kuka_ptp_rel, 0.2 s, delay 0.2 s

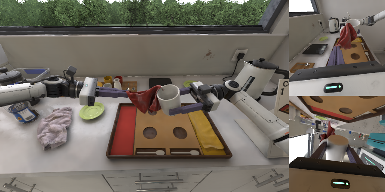R joints 44 44 -36 82 138 -81 99, 470 -113 169, -15 98 -10, -99 -15 -5, 76. L joints 96 48 -112 87 1 42 81, 548 57 163, 15 -95 -27, -99 -16 0, 2. Torso joints 335. Base. Head -3 39. Camera 156 -5 465, 78 -4 -63, -5 -100 0

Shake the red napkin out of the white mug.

R: GRIP(65.4)
L: GRIP(60.3)
